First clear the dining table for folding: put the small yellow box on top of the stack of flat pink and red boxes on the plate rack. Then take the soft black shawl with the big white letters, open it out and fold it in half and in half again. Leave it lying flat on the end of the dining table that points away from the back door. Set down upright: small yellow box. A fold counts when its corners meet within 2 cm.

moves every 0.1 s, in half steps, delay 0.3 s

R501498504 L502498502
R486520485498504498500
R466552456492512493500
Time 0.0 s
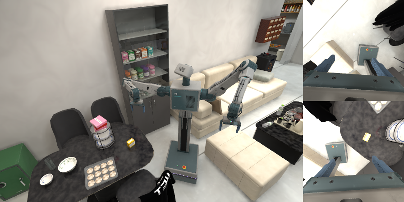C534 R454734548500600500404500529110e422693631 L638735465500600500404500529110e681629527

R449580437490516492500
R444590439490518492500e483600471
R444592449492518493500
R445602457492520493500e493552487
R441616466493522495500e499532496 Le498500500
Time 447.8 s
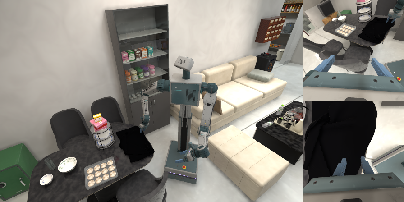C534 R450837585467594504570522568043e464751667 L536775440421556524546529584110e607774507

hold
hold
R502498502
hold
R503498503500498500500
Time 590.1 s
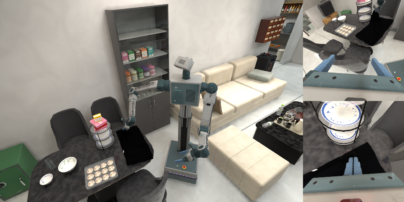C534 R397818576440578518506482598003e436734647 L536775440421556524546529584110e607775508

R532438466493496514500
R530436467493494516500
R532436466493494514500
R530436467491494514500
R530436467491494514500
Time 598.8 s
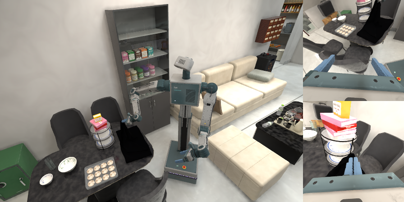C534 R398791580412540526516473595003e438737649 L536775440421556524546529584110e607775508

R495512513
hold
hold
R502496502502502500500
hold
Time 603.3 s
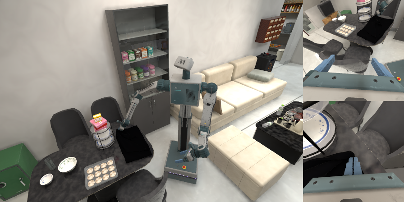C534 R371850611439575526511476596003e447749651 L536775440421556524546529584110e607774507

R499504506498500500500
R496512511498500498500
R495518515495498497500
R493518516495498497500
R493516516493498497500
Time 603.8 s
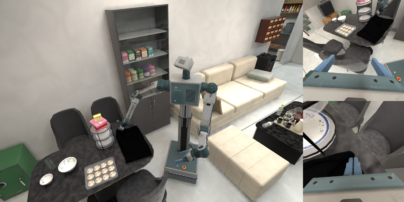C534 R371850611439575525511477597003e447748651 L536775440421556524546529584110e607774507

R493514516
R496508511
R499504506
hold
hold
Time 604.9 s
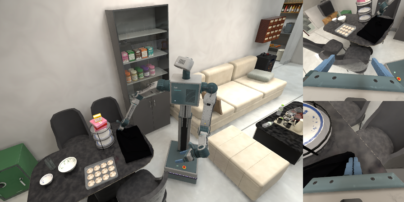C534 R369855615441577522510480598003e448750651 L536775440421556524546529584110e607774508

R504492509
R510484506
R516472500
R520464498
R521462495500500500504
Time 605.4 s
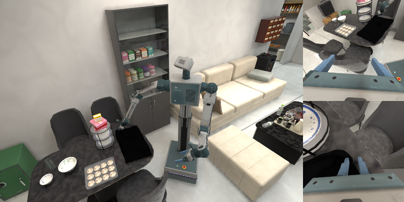C534 R370854617441578521510481598026e448748652 L536775440421556524546529584110e607774508

R521460495
R521464495
R516474497
hold
R504494501
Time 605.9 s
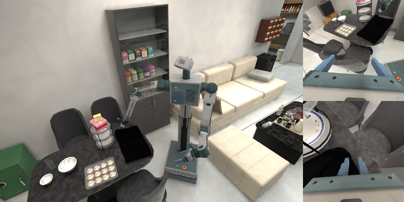C534 R373847616440578521510481598026e444740655 L536775440421556524546529584110e607774507

hold
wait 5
R500496500
hold
hold
hold
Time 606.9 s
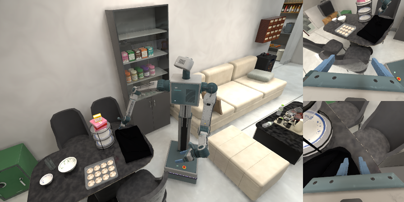C534 R375845616441578521510481598030e442736656 L536775440421556524546529584110e607774507

R512472491501512494506
R525448482502524489500
R538430469501532485500
R549432463502534483500
R556436455500532484500
R559442452501530485500
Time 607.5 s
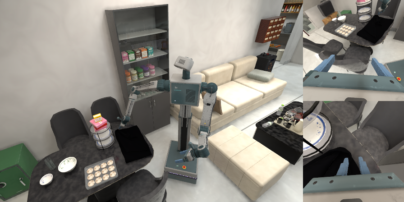C534 R376842615444579524515480597030e439732654 L536775440421556524546529584110e607774507

R560448448497530486500
R561454442493530487500
R560458436487530487500
R556466430482528485500
R552472429480528484500
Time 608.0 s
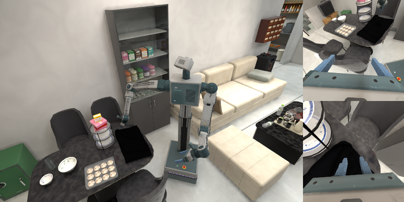C534 R387829605460584536535478591036e429718646 L536775440421556524546529584110e607775507

R548480428476528485500
R542486431474526485500
R539492434473526488500
R533500435471524488500
R531506436471524488500
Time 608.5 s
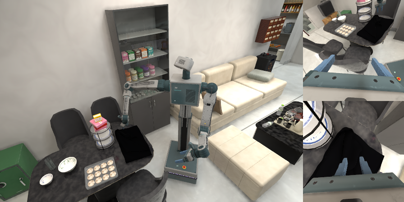C534 R398823590477592532552484584036e425712639 L536775440421556524546529584110e607775508

R527510439468522486500
R524512441469520488500
R516506460478512493500
R510502481
hold
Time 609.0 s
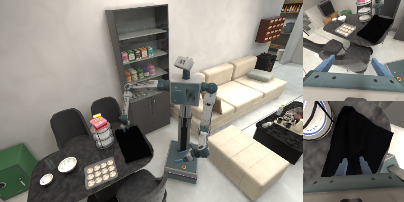C534 R406823575491599514566495575036e426717640 L536775440421556524546529584110e607775508

hold
R502496502
hold
R501504512499500506504
R498518529500500516500
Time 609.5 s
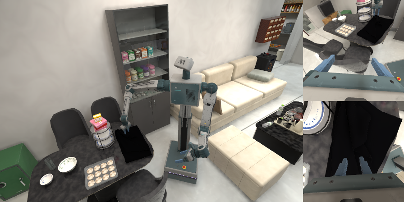C534 R407825570495600505569500572036e427719641 L536775440421556524546529584110e607775508

R497528544500498527500
R499534551497498531500
R501534551493496532500
R502536549488496529500
R500536547487496525500
R500536547486496521500
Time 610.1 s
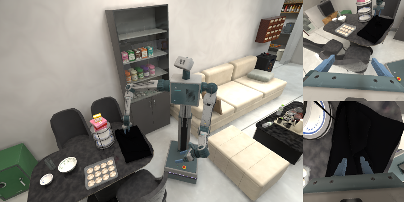C534 R407829574485599505569507572040e428719643 L536775440421556524546529584110e607775508

R500536547486496519500
R501536549487496517500
R503536551487496515500
R507534550488496513500
R509528543492496508500
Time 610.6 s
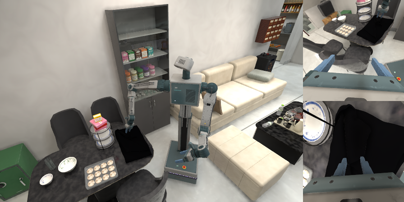C534 R406838586464593494563528573040e434722652 L536775440421556524546529584110e607775508

R508514525495498505500
hold
hold
hold
hold
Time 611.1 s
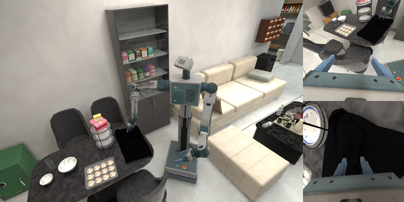C534 R407845595457589486558539572040e441727660 L536775440421556524546529584110e607774507

R500508500
R500522498500500500497
R499532496
R499534494
R499534494
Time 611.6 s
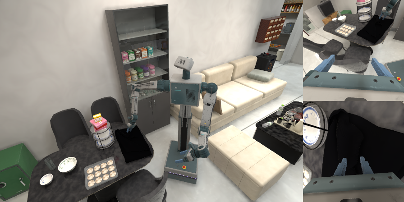C534 R407846595457589486558539572040e442728661 L536775440421556524546529584110e607774507

R499532496
R502522498
hold
R502500500498500500497
hold
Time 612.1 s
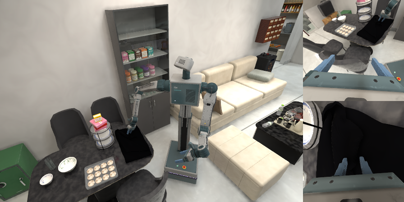C534 R406854594457589486558539572037e450740662 L536775440421556524546529584110e607774507

R500496502500500500490
R500496502500500500490
R500496502500500500503
hold
R502498500500500500496
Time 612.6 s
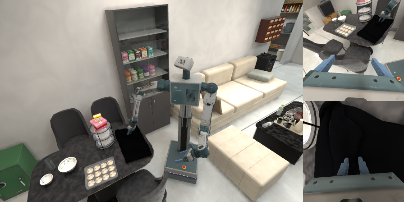C534 R406855594457589486558539571028e451742662 L536775440421556524546529584110e607774507

R500498498
R497498497500500502490
R497498495500500502490
R497498495500500500490
R497498495
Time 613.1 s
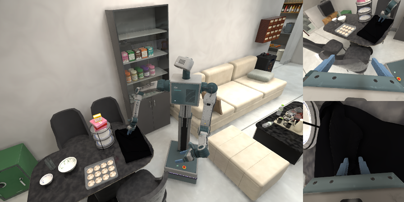C534 R406855593457589486558539572029e451742662 L536775440421556524546529584110e607774507

R497498495500500500495
R497498495500500500495
R499498494
R499496494
R499496496
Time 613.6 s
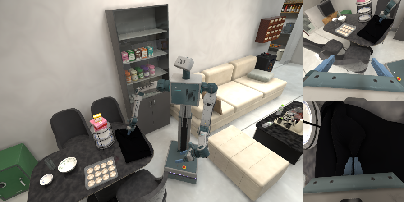C534 R404856592457589486558539572005e451744661 L536775440421556524546529584110e607774507

R500498500498500500490
hold
R502498502
hold
hold
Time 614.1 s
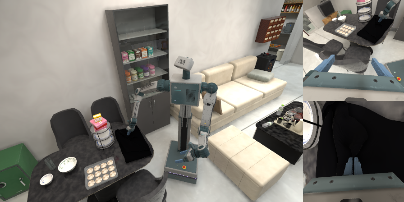C534 R404856591457589486558539572004e451744660 L536775440421556524546529584110e607774507

R502482500504502501500
R504468499511502502500
R506456501515500503500
R510454506517500502500
R513454512517498502500
R516456519519496502500
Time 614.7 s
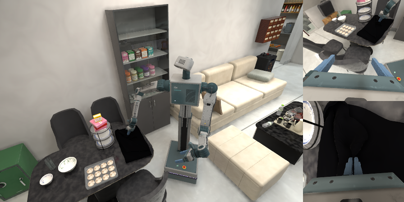C534 R404854591456589488558538572004e450743660 L536775440421556524546529584110e607774507

R516460525523492503500
R517464531525490503500
R518468535525488503500
R521472538525486503500
R521474540525484503500
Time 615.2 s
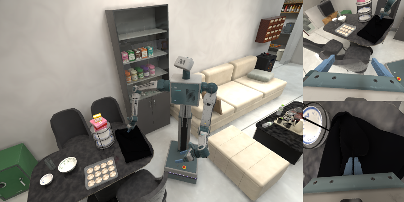C534 R406845593455589499556529578004e443733659 L536775440421556524546529584110e607774507

R519474541525484503500
R519474541525486501500
R519476539525486501500
R514482528518490500500
hold
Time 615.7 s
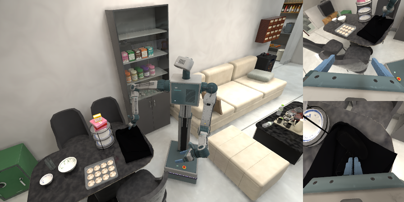C534 R410839601452587511546515587004e439726658 L536775440421556524546529584110e607774507

hold
hold
hold
hold
R512498516508490498500
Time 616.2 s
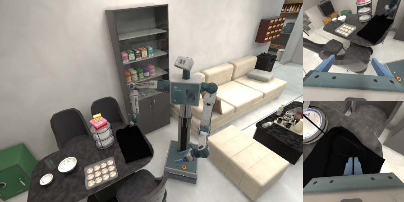C534 R412836606451585517541505591004e437722658 L536775440421556524546529584110e607774507

R523500530517480494500
R532502542523472493500
R532502544525470491500
R532502544523470491500
R532504542522470489500
R532508542522470489500
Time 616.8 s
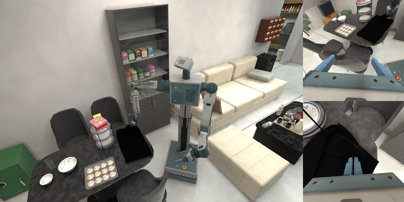C534 R415837611451585520530495595004e438721659 L536775440421556524546529584110e607774507

R531514540522470489500
R531518538520470487500
R529522537516472488500
R528526535513472487500
R527528531512474487500
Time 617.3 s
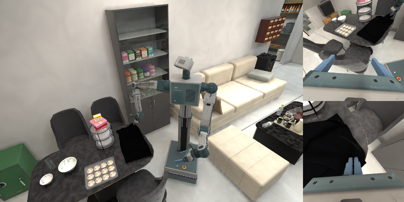C534 R422839620453585523506477597004e442721664 L536775440421556524546529584110e607774507

R521518520508482490500
hold
R505500503
hold
hold
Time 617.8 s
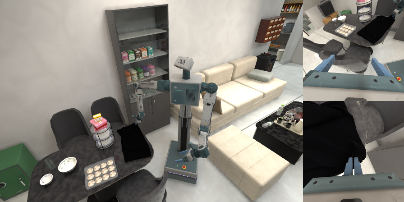C534 R427845626457587522487469594004e449726670 L536775440421556524546529584110e607774507

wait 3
R503498503
hold
hold
R506504501500496500500
R508514498500496498500
R510520498499494496500
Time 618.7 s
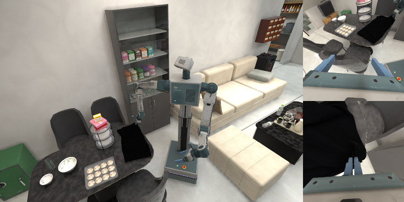C534 R427845626457587522487469594004e450726670 L536775440421556524546529584110e607774507

R510522498497496497500
R510522498497494497500
R512524497497496497500
R512522497497494497500
R510522500497496497500
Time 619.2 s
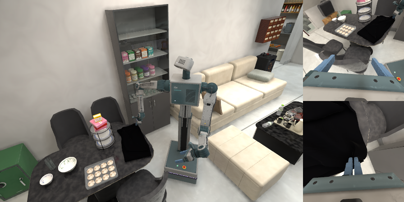C534 R428848626458588521484470594004e453730672 L536775440421556524546529584110e607774507

R508514500
R506506499500498498500
hold
hold
hold
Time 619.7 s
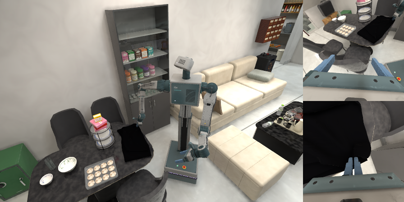C534 R430854626459590518480472594004e459735674 L536775440421556524546529584110e607774507

R501498506500500500510
R500498510500500500514
R499498513
R499498513500500500523
R498498511
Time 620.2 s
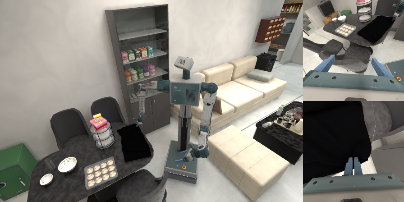C534 R430854626460590518480472594004e459736674 L536775440421556524546529584110e607774507

R501498512500500500509
R501498512
R501500512
hold
R501496504
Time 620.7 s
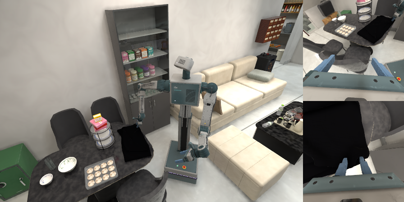C534 R429854628460590518480472594036e458734674 L536775440421556524546529584110e607774507

R498478498
R495462495
R494448491
R494448491
R497462495
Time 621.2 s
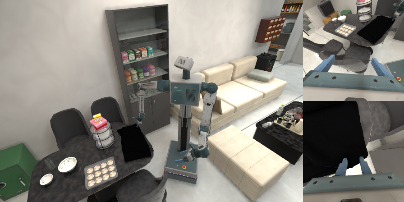C534 R429853629460590518480472594036e457732674 L536775440421556524546529584110e607774507

hold
hold
hold
R500496510500510508500
R498496519500520516500
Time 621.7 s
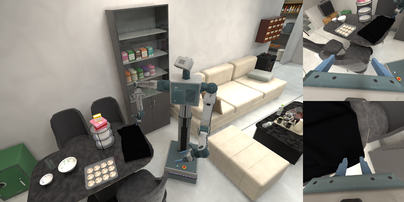C534 R428845627460590518480472594036e447721669 L536775440421556524546529584110e607774507

R498498527498528521500
R498498529499530523500
R500500529497532523500
R500502527493530522500
R495504526488530521500
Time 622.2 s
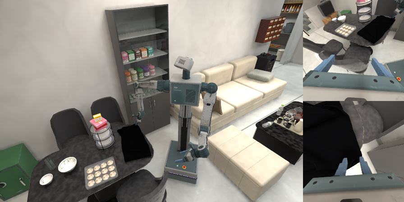C534 R427845631455586523493471596036e450724671 L536775440421556524546529584110e607774507

R493508526486528521500
R491512526484526520500
R493516526482524518500
R496510519484516512500
R500504508491508506500
